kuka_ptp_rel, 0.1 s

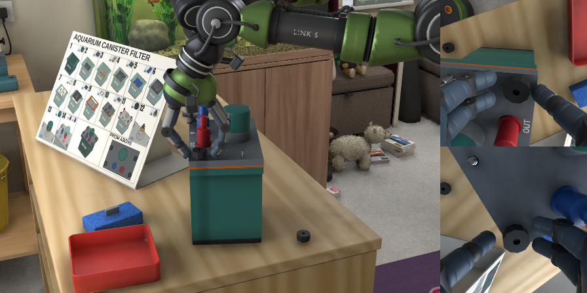R joints -15 45 42 -29 -102 -57, 710 -98 205, 7 10 -99, 31 94 12, 34, tips 0 -26 146, 12 25 146, -12 25 147. L joints -13 31 66 -5 -63 -166, 704 77 208, -13 -5 -99, 99 -3 -13, 34, tips 0 26 145, 12 -25 146, -12 -25 146. Torso joints 845. Base. Camera 666 1128 672, 0 -92 -40, -100 0 -2

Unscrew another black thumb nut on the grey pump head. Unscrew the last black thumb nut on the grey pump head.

R: GRIP(34.5)
L: PTP_REL {A1 0.06, A2 0.42, A3 -0.63, A4 0.03, A5 0.12, A6 -0.05}
L: GRIP(33.8)
